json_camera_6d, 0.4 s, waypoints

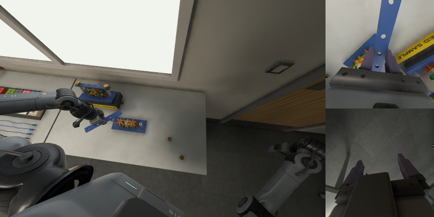R 675 264 613, 28 50 82, 78 37 -50, 94. L -393 79 715, 0 36 93, -51 -80 31, 32. Base. Head 28 69. Camera 849, 0 -36 -93
{"right": {"position": [0.675, 0.264, 0.613], "rotation": [0.555, -0.782, 0.283, 0.783, 0.375, -0.497], "gripper": 0.094}, "left": {"position": [-0.393, 0.079, 0.715], "rotation": [-0.858, 0.480, -0.185, -0.514, -0.800, 0.308], "gripper": 0.032}, "base": [0.000, 0.000, 0.000], "head": [0.482, 1.200]}

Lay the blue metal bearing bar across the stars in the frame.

{"right": {"position": [0.675, 0.264, 0.613], "rotation": [0.554, -0.783, 0.283, 0.783, 0.375, -0.496], "gripper": 0.094}, "left": {"position": [-0.306, 0.074, 0.710], "rotation": [-0.994, 0.101, -0.040, -0.109, -0.926, 0.361], "gripper": 0.028}, "base": [0.000, 0.000, 0.000], "head": [0.481, 1.200]}
